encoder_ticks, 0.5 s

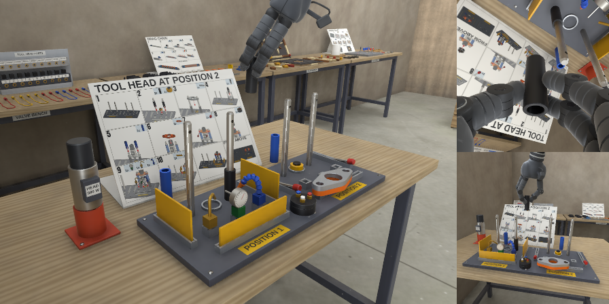R joints 111 48 -104 114 -59 0 27, 807 -151 1117, 38 33 -87, -66 76 0, 15, tips 0 -19 176, 15 19 178, -15 19 178. Torso joints 712. Base. Camera 180 291 1213, 80 -48 -36, -51 -86 0
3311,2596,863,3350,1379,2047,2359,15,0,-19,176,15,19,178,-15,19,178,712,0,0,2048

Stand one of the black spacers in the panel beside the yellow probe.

3313,2686,840,3291,1376,2097,2220,1,0,-9,172,15,12,175,-15,11,175,712,0,0,2048
